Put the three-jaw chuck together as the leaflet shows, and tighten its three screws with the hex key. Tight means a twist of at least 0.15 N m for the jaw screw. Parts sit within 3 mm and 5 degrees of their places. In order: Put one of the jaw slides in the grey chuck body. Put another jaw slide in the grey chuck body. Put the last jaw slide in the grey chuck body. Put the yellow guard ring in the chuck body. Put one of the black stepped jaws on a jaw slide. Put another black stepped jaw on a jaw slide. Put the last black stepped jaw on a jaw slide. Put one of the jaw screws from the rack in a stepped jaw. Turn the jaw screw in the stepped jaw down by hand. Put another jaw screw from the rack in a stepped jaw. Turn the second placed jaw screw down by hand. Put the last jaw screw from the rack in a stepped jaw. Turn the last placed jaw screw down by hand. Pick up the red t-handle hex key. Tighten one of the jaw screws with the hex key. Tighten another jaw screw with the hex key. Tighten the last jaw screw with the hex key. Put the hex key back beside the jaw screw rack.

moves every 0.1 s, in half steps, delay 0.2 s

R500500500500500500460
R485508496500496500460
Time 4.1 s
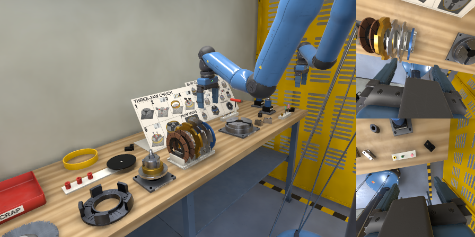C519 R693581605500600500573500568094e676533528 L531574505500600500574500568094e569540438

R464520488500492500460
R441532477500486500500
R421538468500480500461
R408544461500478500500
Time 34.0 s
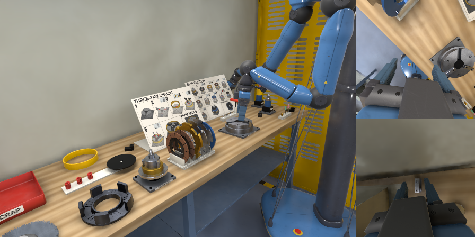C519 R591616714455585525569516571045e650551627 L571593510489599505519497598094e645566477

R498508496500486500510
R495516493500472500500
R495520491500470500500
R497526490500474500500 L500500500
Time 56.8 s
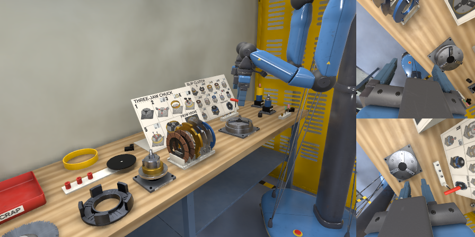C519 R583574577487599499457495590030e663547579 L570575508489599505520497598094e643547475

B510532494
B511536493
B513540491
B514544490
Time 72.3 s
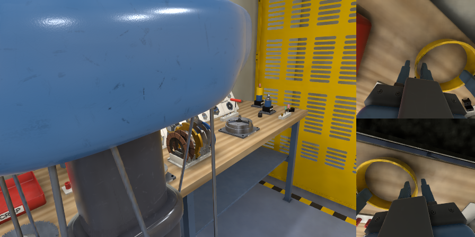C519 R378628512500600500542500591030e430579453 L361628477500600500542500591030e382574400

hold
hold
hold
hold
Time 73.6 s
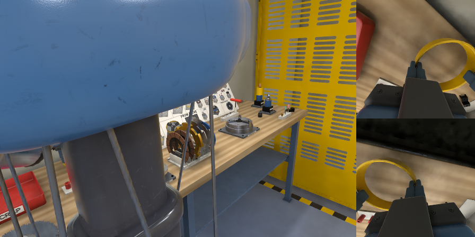C519 R378623512500600500543500590006e430573453 L361623477500600500542500591006e382569399

R502448498e500458500 L500448500e500454502
R500450498e500458500 L500452500e500454502
R500454498e500460500 L500454498e500456502
R500458498e500460500 L500458498e500458502
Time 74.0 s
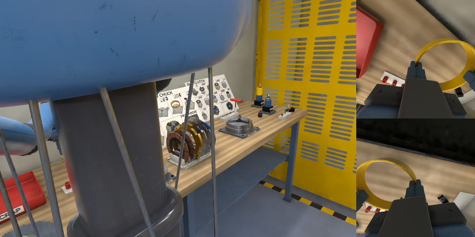C519 R378612512500600500543500590006e430564453 L362612477500600500542500591005e382559400

R502458498e500460500 L500458500e500456502
R502456500e500460500 L500456500e500456502
R502456498e500460500 L500456500e500458502
R502456498e500462500 L500456498e500458500
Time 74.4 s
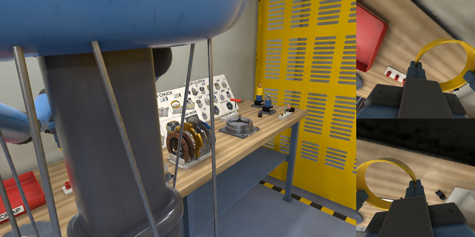C519 R378603512500600500543500590006e430555453 L362603477500600500542500591005e382550400

R502456498e500460500 L500456498e500458500
R500454498e500460500 L500454500e500456502
R502456498e500462500 L500456500e500458502
R502458498e500462500 L500458498e500460500
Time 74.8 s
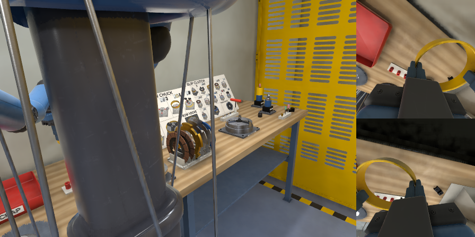C519 R378594512500600500543500590006e430546453 L362594477500600500542500591005e382541400

R502456498e500460500 L500456498e500458500
R502456498e500460500 L500456500e500456502
R502456498e500460500 L500456500e500456502
R502456498e500460500 L500456498e500458502
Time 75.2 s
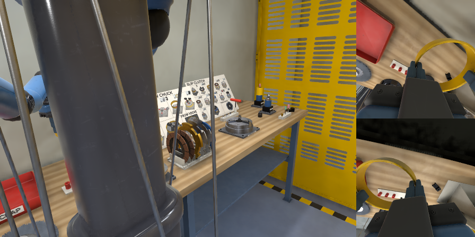C519 R378585512500600500543500590006e430537453 L361585477500600500542500591005e382532400

R500454498e500460500 L500454498e500458500
R502458498e500462500 L500458498e500458500
R502458498e500460500 L500458500e500456502
R502456498e500460500 L500456500e500456502
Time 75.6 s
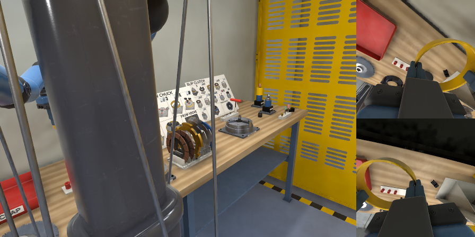C519 R378575512500600500543500590006e430528453 L361575477500600500542500591005e382523400

R502454498e500460500 L500454500e500458502
R502456498e500462500 L500456498e500458500
R502456498e500460500 L500456498e500458500
R502456498e500460500 L500456498e500458500
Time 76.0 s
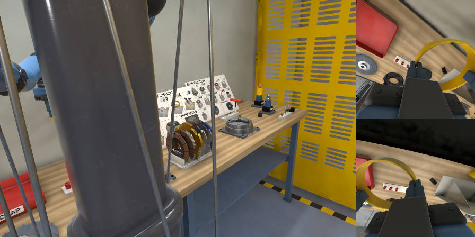C519 R378566512500600500543500590006e430519453 L361567477500600500542500591005e382514400

R502460498e500460500 L500460498e500458500
R502466498e502462500 L500466498e500458500
R502474498e502470500 L500474500e500466500
R502484498e500484500 L500484500e500480502
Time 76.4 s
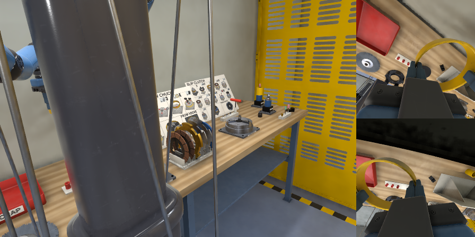C519 R378558512500600500543500590006e430510453 L361558477500600500542500591005e382505400

R502492498
L500494500
hold
L500494498
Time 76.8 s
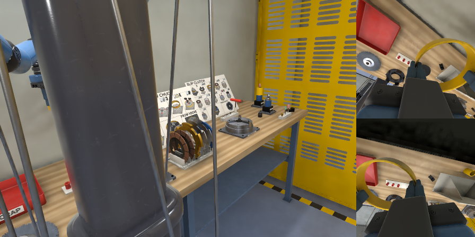C519 R378555512500600500543500590006e430505453 L361555477500600500542500591005e382501400

hold
R503496494 L501496494
R507506473500500500500 L501506476500504500500
R512518450500504500500 L500518454500508500500
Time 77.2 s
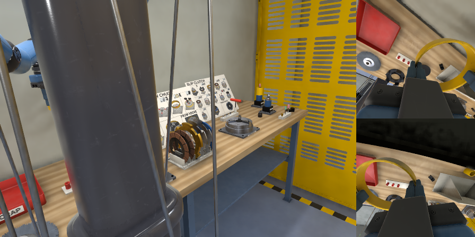C519 R378555512500600500543500590006e430505453 L361555477500600500542500591005e382501400

R517528429500508500500 L502526435500510500500
R520530419500508500500 L505530427500512500500
R523536416500508500500 L508530424500512500500
R524538418500508500500 L509530428498512500500
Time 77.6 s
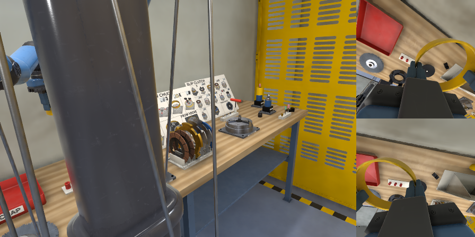C519 R380559503500600500548500588006e434515446 L362559469500600500547500589005e383512392

R522538423500508500500 L510530434500512500500
R519534429500508498500 L508530438500510500500
R515526442500506498500 L507524449500508500500
R509514459 L505514463500506500500
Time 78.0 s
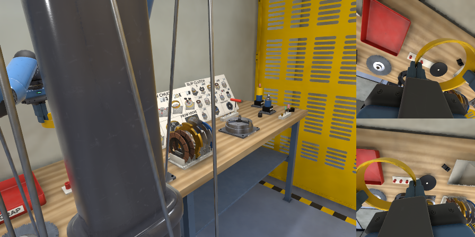C519 R384567485499600500555501583006e441529433 L363567453500600500554500584006e385527378

R505504479500500500500 L504504481
hold
R500498500
hold
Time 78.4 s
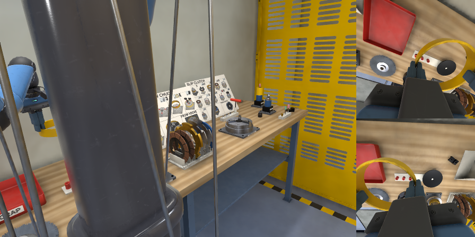C519 R387571476500600500559500581006e445534426 L364571444500600500558500582005e387532371

hold
L502496500502502500500 B495497500
L502496498 B487492500
B477486500
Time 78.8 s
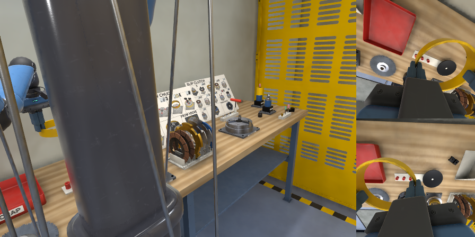C519 R387572477499600500559501581006e445534426 L364571445500600499558501582005e387532371

B469481500
R513490494 L514488496 B463477500
B459474500
B456473500
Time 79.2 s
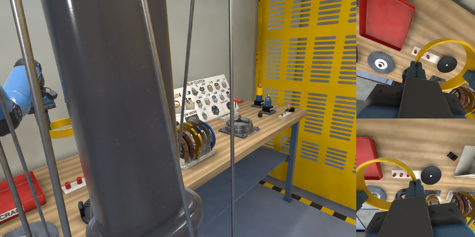C519 R395572474500600500559500581006e455534423 L373572442501600500558500582006e397532368

B456473500
B458474500
B461476500
B466479500
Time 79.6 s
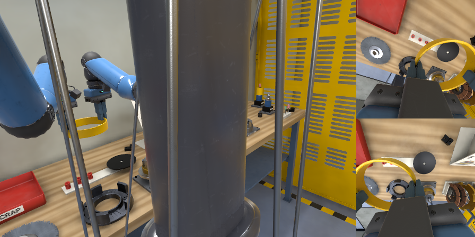C519 R419571467499600500559501581006e477534417 L397570435500600500558500582006e419532362

B473483500
B481488500
B490494500
B498497499
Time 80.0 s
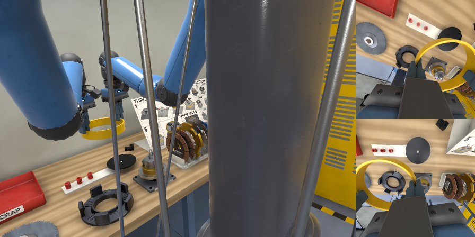C519 R436571462499600500559501581006e494534412 L414570430500600500558500582006e436532357

R490502501 B502494498
B502487497
B502481496
R512496502500498500500 B502474494
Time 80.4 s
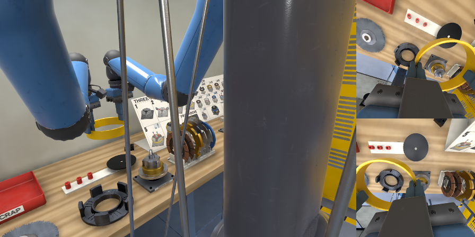C519 R439571462499600500559500581006e498534412 L417571430500600500558500581006e440532357

B502467493
L508494503 B503462492
B504458490
B504454489
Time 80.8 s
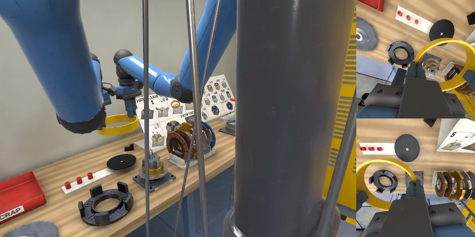C519 R449571472500600500560500580006e507534421 L426571440500600500559500581006e448532366

B505449489
B505445488
B505442487
B505440486
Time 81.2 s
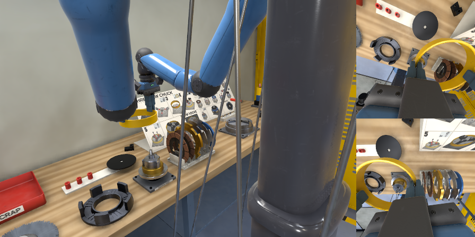C519 R467571489500600500563500578006e524534436 L444571458500600500562500579006e463532383

B505438485
B505436485
B506436486
R500498498 B506437486
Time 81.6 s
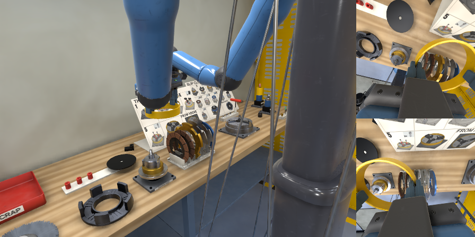C519 R493571510500600500566500575006e547534455 L468571481500600500565500576006e484532405

B505438486
B505439486
B505441487
B505444487
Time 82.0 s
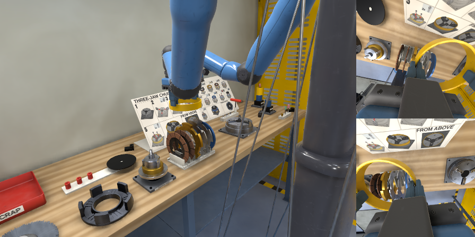C519 R521571531500600500569500572006e572534473 L494571503500600499569500573006e507532427

B505448488
B504452489
B504456490
B504461491
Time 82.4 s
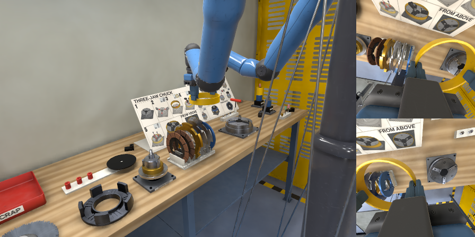C519 R546571549499600500572501569006e595534489 L519571522500600500571501570006e528532445

B503467493
B502473494
B502479495
B502485496
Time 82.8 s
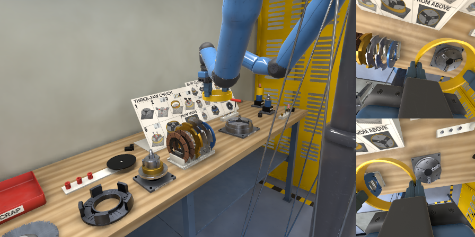C519 R566571562499600500574501567006e614534501 L538571535500600499573501568006e545532459

B501492498
hold
B504498500
B509495500
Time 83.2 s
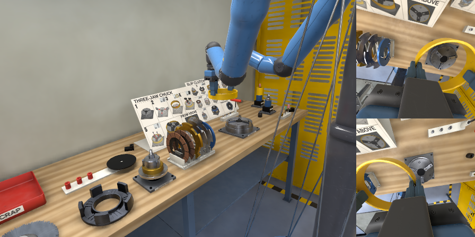C519 R572571566499600500575501566006e618534504 L543571539500600499574501567006e549532462

B515491500
B519489500
B523486500
B527484500
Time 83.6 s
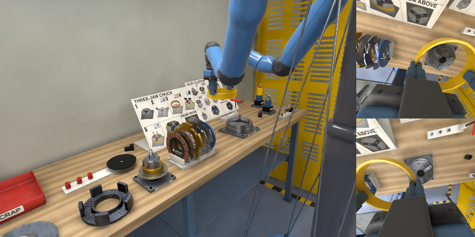C519 R571571570500600500575500566006e618534510 L542570543500600500574500567006e549532469

B529483500
B530483500
B530483500
B530483500
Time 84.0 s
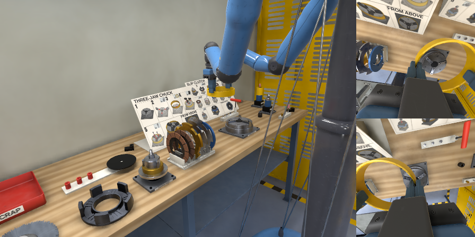C519 R572571585500600500575501566006e618534525 L543571559500600500574500567006e549532484

B529483500
B527484499
B523487499
B519489500
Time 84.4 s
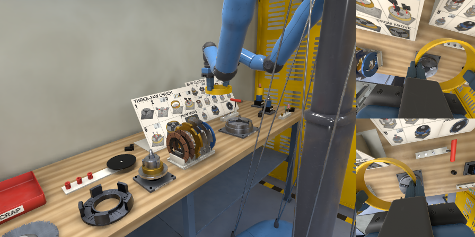C519 R571571598500600500575500566006e618534537 L543571572500600500574500567006e549532495

B514492500
B509495500
hold
hold
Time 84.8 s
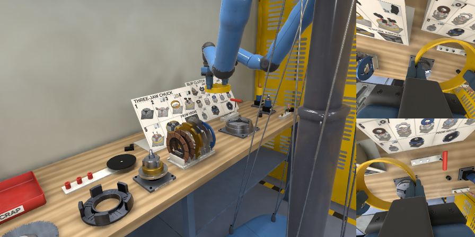C519 R572572609500600500575501566006e618534547 L543571583500600499574501567006e549532505

hold
hold
hold
hold
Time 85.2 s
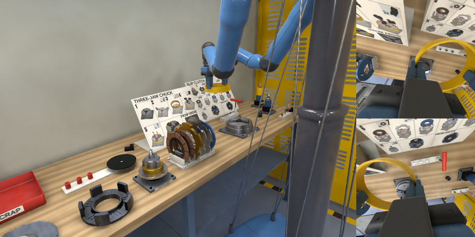C519 R572571609500600500575500566006e618534548 L543571583500600500574500567006e549532506

hold
hold
hold
R513514478 L516514480500500500500
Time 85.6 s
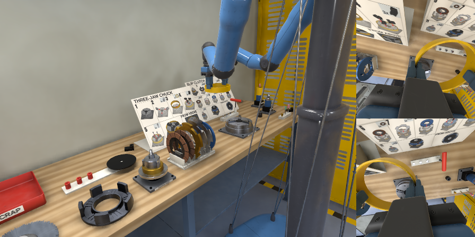C519 R572571610500600500575500566006e618534548 L543571583500600500574500567006e549532506

R527532462 L530534464
R536540451 L541544456
R540540448 L544544454
R541542444 L544546448
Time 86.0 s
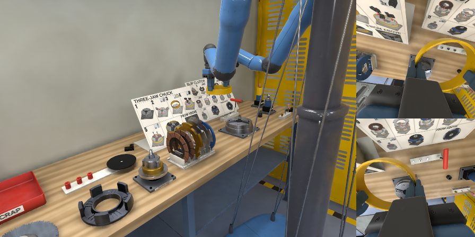C519 R574575606500600500575500566006e621537544 L546575580500600499574500567005e551535502

R541546442 L541546446
R539548443 L539548447
R537548445 L540550448
R539548445 L540550448
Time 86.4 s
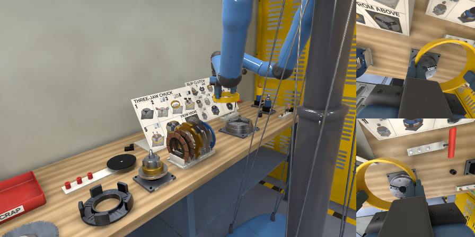C519 R584585595500600501575500566006e630543532 L555585569500600499574500567006e554541490

R539548447 L540548448
R541548446 L541546446
R542542448 L540544448
R533534457 L531534460
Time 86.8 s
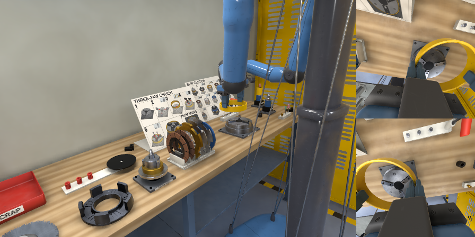C519 R592596584500600501575500566006e639547519 L563596557500600499574500567005e555545479

R522524469 L521524473
R512512482 L511512489
R503504494 L502502498500498500500
hold
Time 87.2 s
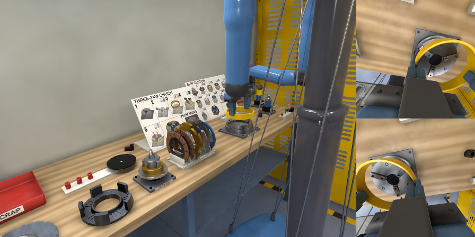C519 R600605574500600501575500566006e647548509 L571605548500600499574500567006e556547470

hold
hold
hold
R494512497 L494510501
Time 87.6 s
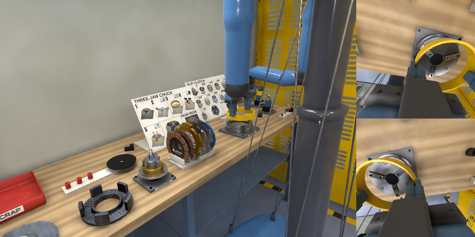C519 R599605574500600500575500566006e647548509 L571605548500600499574500567005e556547470

R486526500 L490522501
R488528502 L490524503
R492524501 L492522503
R496522499 L496520502
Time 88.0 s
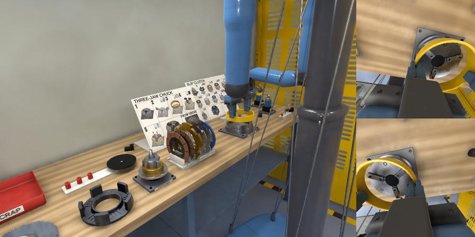C519 R598608574500600500575500566006e646548510 L570608548500600499574501568005e556547470

R498520498 L500518502
R498520500 L502518500
R496524501 L500520500
R496518501 L500514502
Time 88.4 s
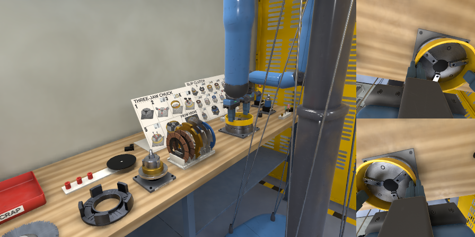C519 R598613574500600500575500566006e645548511 L569613548501600498574501568006e556546470

R496512501 L500510502
L500504502
R496502499
hold
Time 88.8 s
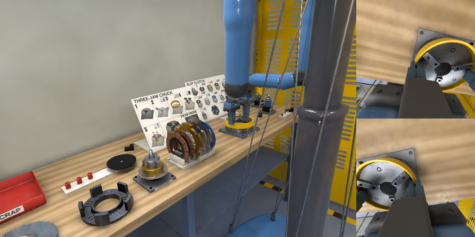C519 R598618574500600500575500567006e645548511 L569617548500600499573501568006e556546471

hold
R496502499498500500514 L498500502500502500515
hold
hold
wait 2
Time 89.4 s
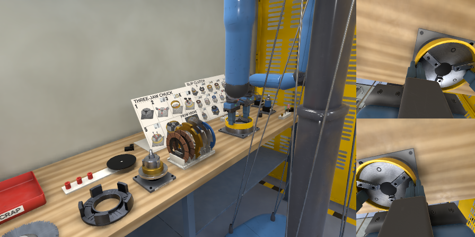C519 R598618574500600501575500567006e645548511 L569617548500600500574500568006e556546470

hold
R500494500 L500496498
R502486500 L500486498
R502478500 L500478498
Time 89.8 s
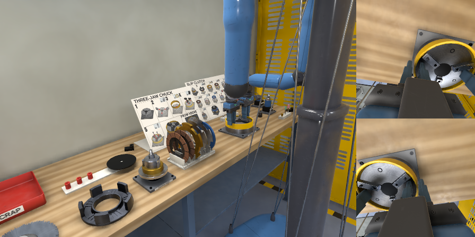C519 R597618574500600500574500567020e645548511 L569617548500600500574500567021e556546471

R500472498 L502474498
R500476498 L502476498
R500484500 L500484498
L500492500
